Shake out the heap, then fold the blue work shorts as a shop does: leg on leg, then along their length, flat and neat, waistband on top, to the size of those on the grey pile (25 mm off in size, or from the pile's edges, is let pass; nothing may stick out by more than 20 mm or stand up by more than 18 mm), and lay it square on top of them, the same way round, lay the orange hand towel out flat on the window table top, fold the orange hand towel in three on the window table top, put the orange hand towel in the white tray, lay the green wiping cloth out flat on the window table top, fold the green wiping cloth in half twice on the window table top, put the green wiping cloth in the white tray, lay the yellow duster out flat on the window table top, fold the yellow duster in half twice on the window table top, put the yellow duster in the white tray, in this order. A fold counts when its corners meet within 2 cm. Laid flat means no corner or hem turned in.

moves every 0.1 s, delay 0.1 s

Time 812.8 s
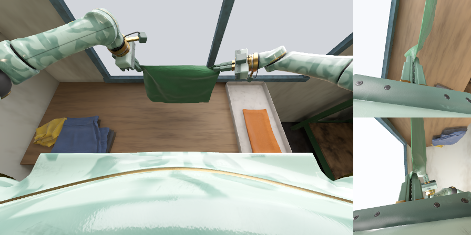C563 R543604364410538518488518402002e616550294 L462605361520594527502527404002e397552299 E500564

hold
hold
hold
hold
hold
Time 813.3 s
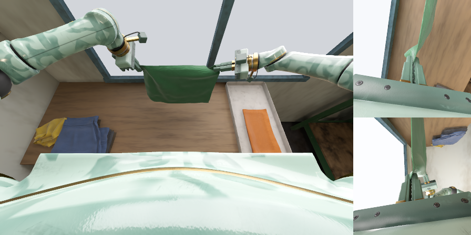C563 R543604364410538518488518402002e616550294 L462605361520594527502527404002e397552299 E500564

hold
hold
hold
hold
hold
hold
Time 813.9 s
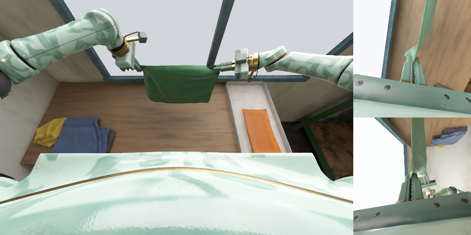C563 R543604364410538518488518402002e616550294 L462605361520594527502527404002e397552299 E500564

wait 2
R500499499e502502499 Le499502501
Re504503499 L500498499e499504501
R500498500e505504499 Le498506502
Re505505499 L500498500e498506502
Re506507499 Le498508503
Re506507498 Le498509503
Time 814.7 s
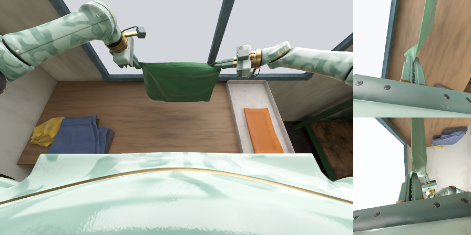C563 R543599363410539519488518402002e617547293 L462600361520594527502527404002e397549299 E500564

Re506508498 Le498510503
Re506508498 Le498509503
Re506509498 Le498510504
Re506510498 Le498510504
Re506510498 Le499510504
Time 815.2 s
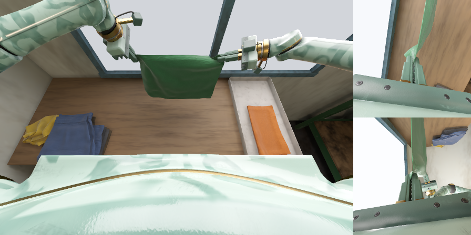C563 R543588362410539519488518402002e621540291 L462590359520594527502527404002e396544299 E500564

R500499499e505510498 Le499510504
Re505510499 Le499510504
Re504510499 Le499509504
Re504509499 L500500500e499508503
R500500500e503507499 Le499506503
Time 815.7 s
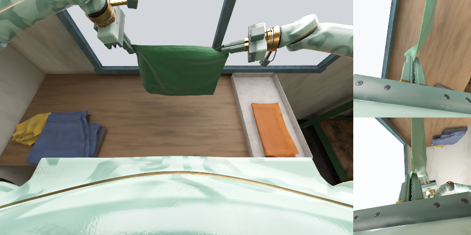C563 R543577359410539519488518402002e624535287 L462578357520594527502527404002e395538298 E500564

hold
Re502505499 Le500505502
L500500499
R500501499
hold
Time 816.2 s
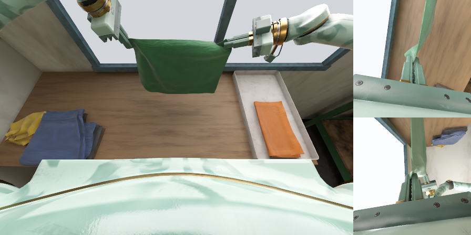C563 R543572358410538519488518402002e625532286 L462573355520594527502527404002e395535298 E500564

hold
hold
hold
hold
R501501502501500501500 L500502503501499502500
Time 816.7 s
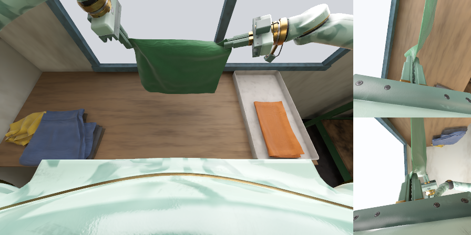C563 R543572358410538518488518402002e625532286 L462573355520594527502527404002e395535298 E500564

R501503505502499502500 L500504506501498505500
R503507509504499503500 L501506509502497508500
R504509511505499505500 L501508511503497511500
R504510512505499505500 L501510512504497512500
R504510511506498505500 L501510512504496512500
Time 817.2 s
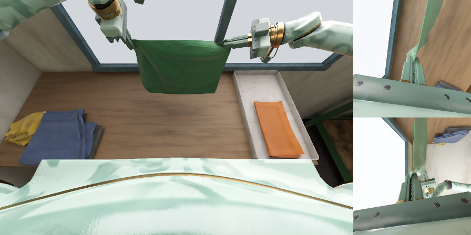C563 R544575362407532519488523403002e623536288 L462576360506595530502530405002e399534302 E500564

R504510512506498505500 L500510513504496512500
R503510512505499505500 L501509514504496512500
R503510513505499505500 L502508513503496511500
R504509512505499505500 L502507512503496511500
R503508509504499504500 L501506509503497509500
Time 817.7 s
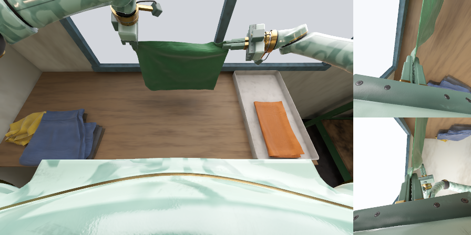C563 R546580369404521518489532406002e617545292 L463582367484592535502536407002e410533308 E500564

R502505506503499503500 L500504506502498506500
R501502502502500501500 L499502502501499503500
L499500500
hold
hold
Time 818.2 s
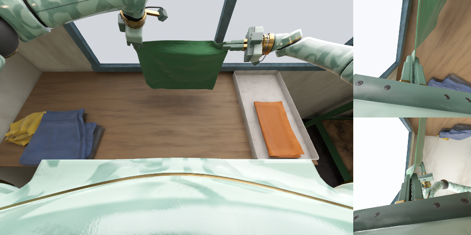C563 R547582371403517519488535407002e614549295 L463583369476590537502538408002e416533310 E500564

hold
hold
hold
hold
hold
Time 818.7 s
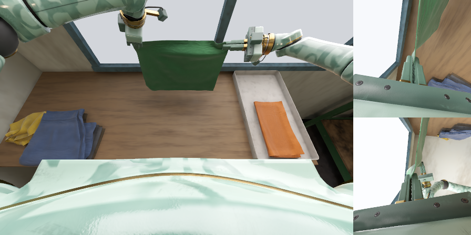C563 R547582371403517519488535407002e614549295 L463583369476590537502538408002e416533310 E500564

hold
hold
hold
hold
hold
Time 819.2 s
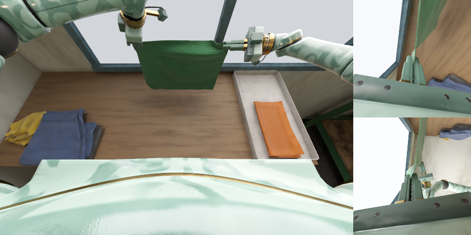C563 R547582371403517519488535407002e614549295 L463583369476590537502538408002e416533310 E500564

hold
hold
L500499500501500501500
hold
R500501499 L500501499500500500500
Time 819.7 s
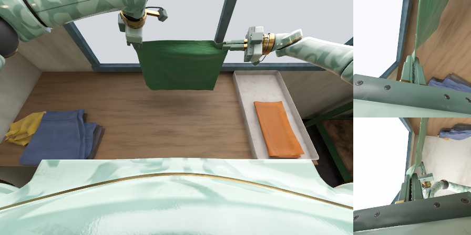C563 R547582371403517519488535407002e614549295 L463583370475589537501539408002e416533310 E500564

R500505498500499500500 L500506497
R499509496 L500512495
R499516492500498500500 L500517493
R499521489501498500500 L501521490
R500522488501497499500 L501523487501500500500
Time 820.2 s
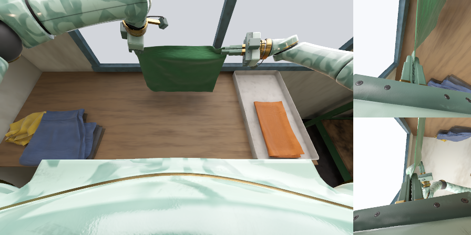C563 R547588369403517517490535407002e613551294 L463589367475590537501538408002e416535310 E500564

R500521486502497499500 L500522485502500499500
R500520482503497498500 L500521482502501499500
R500520479503498498500 L500520481502501499500
R501519478503498498500 L501519480503500499500
R501518480504497498500e507503492 L501519480503500499500
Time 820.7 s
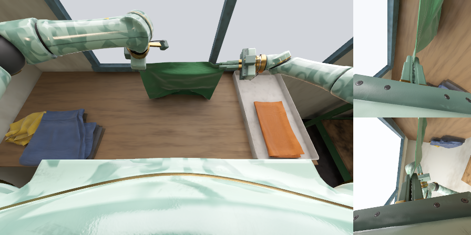C563 R547599360403519513495539408002e615556291 L463601359477589540501542409002e412542308 E500564

R501518481504497497500 L499519480503501499500
R500518481504498497500 L497520480503501499500
R500518480504498498500 L498519479503500499500
R501517480503497498500e505511489 L499518479503500499500
R501517480503497498500 L499519480503501499500
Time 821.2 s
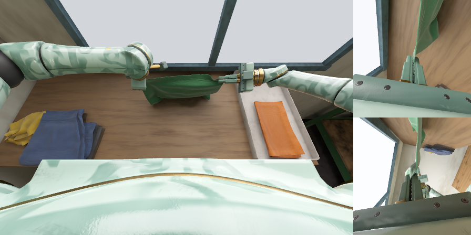C563 R547609350403522511501546411002e619558286 L463611348479586546502547412002e407548304 E500564

R501518479504498498500e505512486 L499520480503501499500
R501518478504498498500 L499519480503500499500
R501518477504497497500e505512484 L500519479503500499500
R501518478504497497500 L501520479503501499500
R501518480503498498500e503512486 L502520480503501499500
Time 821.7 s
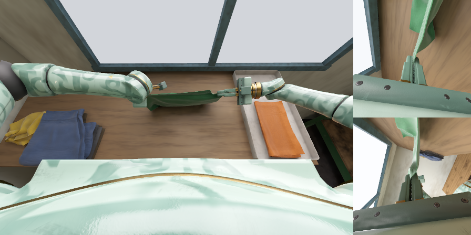C563 R548619338404526508507552415002e621565279 L463622337481584551502552415002e404555301 E500564

R500516482503498498500 L502518481503501499500
R500514483504498498500e502510487 L501517481503500500500
R500512484504499498500 L500516482503500500500
R500512483504499498500e503509485 L500515484503501500500
R500511483504499498500e502510484 L500514485503501499500
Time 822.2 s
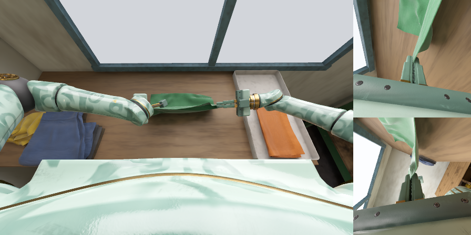C563 R548627329404529507511557419002e623570272 L463631327483581555501556417002e404563297 E500564

R499511483504498498500e501511483 L500514484503500499500
R500511483504498498500e501511482 L499514483
R501511483503499498500e501512481 L500515482502500500500
R502510483503499498500e500511480 L500515482503501500500
R501509483504499498500e499511480 L500514482503501500500
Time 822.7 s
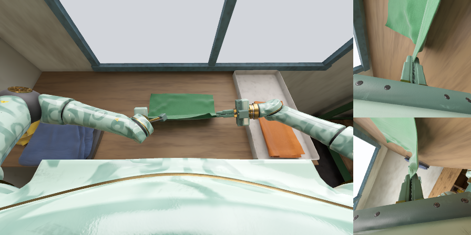C563 R548633320406532507515562423002e624575262 L464639319484579559501560420002e405570294 E500564

R500510483504498498500e497512480 L500514483503500499500
R500510484504498498500e496513480 L500515484503500499500
R500510485504499498500e494514478 L500515484503501500500
R500511485503499498500e493514478 L500513483502501500500
R500510485502499498500 L500511483502500499500
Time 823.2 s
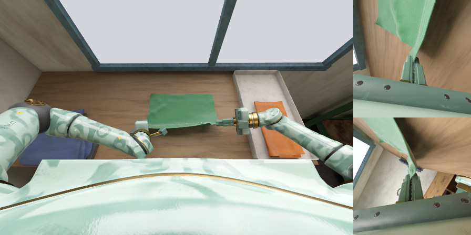C563 R548638311407535507520567428002e622582251 L464647310485576564501564424002e406577289 E500564

R500508486502500497500 L500509484502500499500
R500506487501500497500 L500508485
R500505487501500497500 L500507486501501499500
R501506488501500497500 L500506486
R501506488501500497500 L499507485501501499500
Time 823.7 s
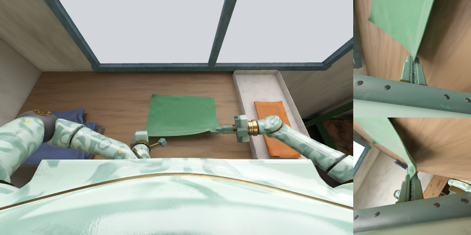C563 R548642304408539508523568430002e622583245 L464652302487574566501566425002e407583284 E500564

R500506488501500497500 L500506485e503506494
R500505488501500497500 L501505486501501500500
R500504491501500497500 L501505488501500500500
R500503494 L500504492501500499500
L500501496
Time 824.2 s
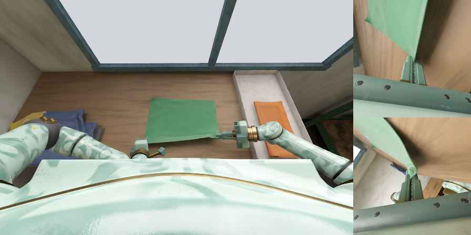C563 R548646299411544508527568431002e624582241 L464655295488573567501568426002e408587281 E500564

hold
hold
L500500500
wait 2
R500501498499501498500 L500500499
R501502495498502497500 L499501498499500500500
R501504491497502496500 L500503496498501500500
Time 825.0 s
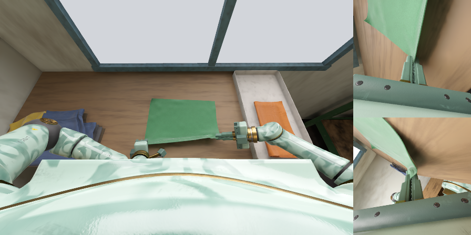C563 R548646298411545509527567431002e624582241 L464655294489573567502568426002e408587280 E500564

R501505489496503495514 L500503495498501499514
R500504491497502496507 L500502495498501499507
R500501493498501497505 L500500496499500499505
R500500495 L500499497499500500500
R500500495500501500511 L499498497499500500508
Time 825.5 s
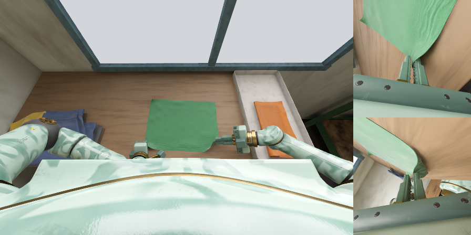C563 R549648294415552509529561426012e626579239 L464657292490575565502565424015e407587280 E500564

R501499493 L499498495499500500500
R502499491500500500500 L499498492498501499500
R504500488 L498497489496501499500
R505500485500500500504 L498495488494501499504e495495503
R506498486499501499500 L499494489493501498500
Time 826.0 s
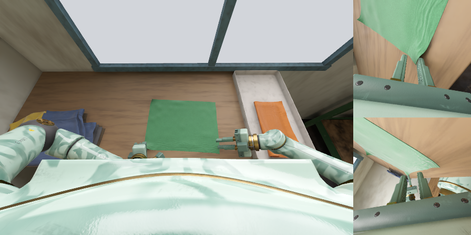C563 R550648290415552510529561426023e628577236 L464655289492578562501562422023e405586279 E500564

R506496490498503497504 L499494492493501498504
R506492495496506495500 L499492496492501498500
R506489499494509493504 L499489500491501499504
R507488502494510492500 L499488501491500499500
R506487502494511492504 L499488502491500498504
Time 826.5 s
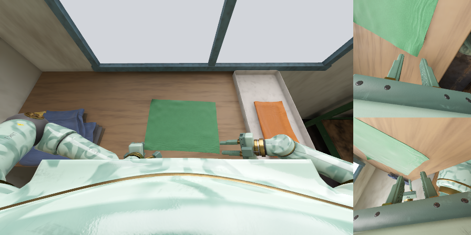C563 R553645285420559514526554420035e633569234 L463651285495586550501550414035e402581282 E500564

R506487501493511492500 L499487502490501498500
R507486501493511492504 L499487502490501499504
R508487501493511492500 L498487501491501499500
R507488500493511493500 L498486501491500498500e492480508
R505490500495509494500 L498489502493500499500
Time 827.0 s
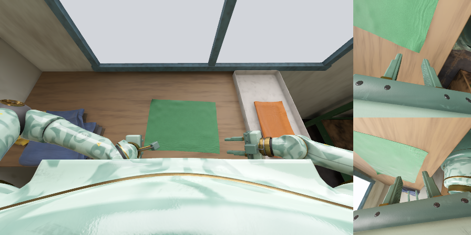C563 R557638286434572520517541410043e638555239 L463644286498594535501535406043e397572286 E500564

R503492500497506495500 L498492502495500499500
R502496500498503497500
R501498500499501499505 L500499500499500500505
hold
R500500500500500500497 L500499500500500500497
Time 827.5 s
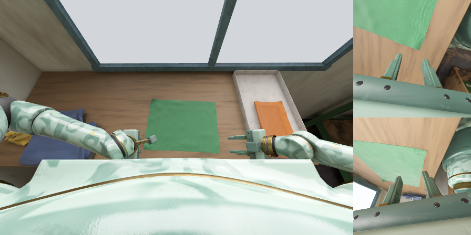C563 R558635287441578522511535407048e639552239 L462641287500596527502527404048e395567288 E500564

hold
L500500500
hold
hold
hold
L500499505499504501500
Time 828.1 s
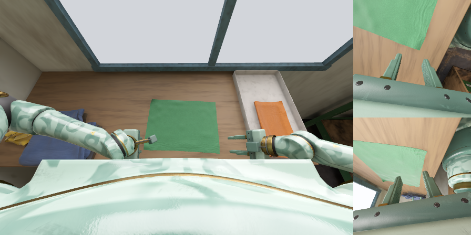C563 R558635287441578522511535407045e639552239 L462641287500596527502527404045e395567288 E500564

L500499511498508502500
L501499519497512502500
L502499525497516503500
L502499527497518503500
L503499527496518503500
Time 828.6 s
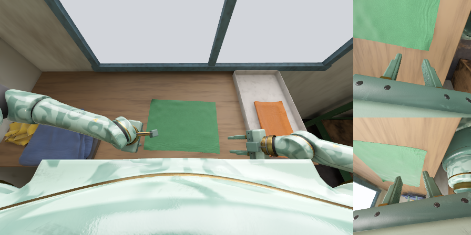C563 R558635287441578522511535407045e639552239 L463641296501597523481522404045e395561292 E500564

L502500526496518503500
L501501526496518503500
L499500525496518503500
L499499525496518503500
L500500525496518502500
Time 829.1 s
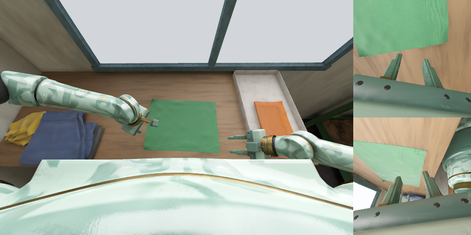C563 R558635287441578522511535407045e639552239 L463641310502599514449513415045e398554297 E500564

L500501525497517502500e509490509
L501501524497518502500
L503501524498518502500
L504503523498518501500
L504505523499519501500
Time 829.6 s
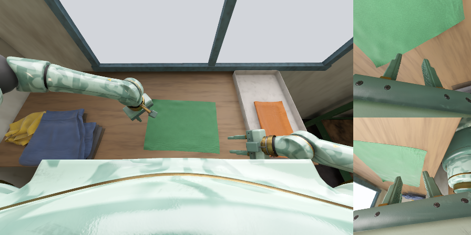C563 R558635287441578522511535407045e639552239 L464642323502600508424506435045e403550302 E500564

L504506523499519501500
L505505522499518501500
L505504521498518501500
L505503521498519500500
L504503522499519500500
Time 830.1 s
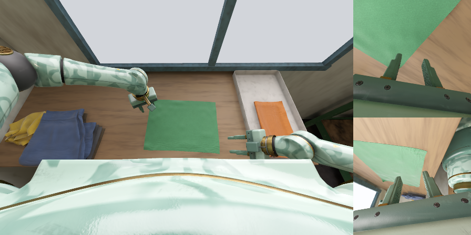C563 R558635287441578522511535407045e639552239 L466645335502600504406503465045e410551305 E500564

L503504523499518501500
L503506523499518501500
L503506522499518500500
L503505519499515500500
L503503514500510501500
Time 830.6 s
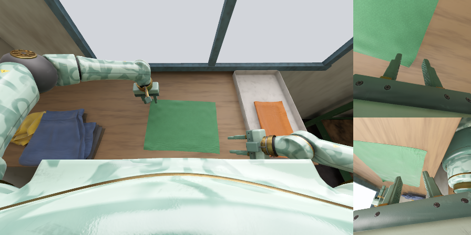C563 R558635287441578522511535407045e639552239 L468647347502600500400502498045e418555307 E500564

L502502507500505501500
L500500502
hold
hold
hold
